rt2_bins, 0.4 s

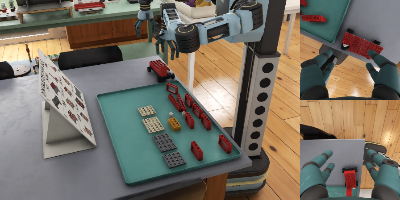R 459 -283 920, 0 0 -100, -98 -21 0, 80, tips 19 -48 131, 19 48 131, -19 48 131, -19 -48 131. L 373 -16 896, 0 -1 -100, 63 -78 1, 81, tips 19 49 131, 19 -48 131, -19 -48 131, -19 49 131. Base. Camera 574 1417 1510, -6 -85 -52, -100 9 -3

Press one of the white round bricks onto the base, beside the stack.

0 128 128 128 128 128 128 72 128 128 128 128 128 128 128 128 128 128 128 128 138 117 127 129 128 183 69 128 128 128 128 128 128 128 128 128 128 128 128 128 128 128
